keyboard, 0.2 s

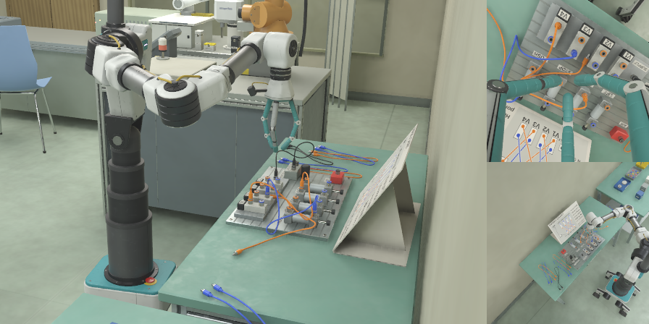R 115 574 1639, 1 100 0, 31 0 95, 20, tips 0 -16 199, 14 8 199, -14 8 200. Base. Camera 787, 1 36 93, 100 -3 0

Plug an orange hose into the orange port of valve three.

> d12 f2 w14 e2 z3 thumb 0 -1 0 index 2 0 0 middle 0 1 0
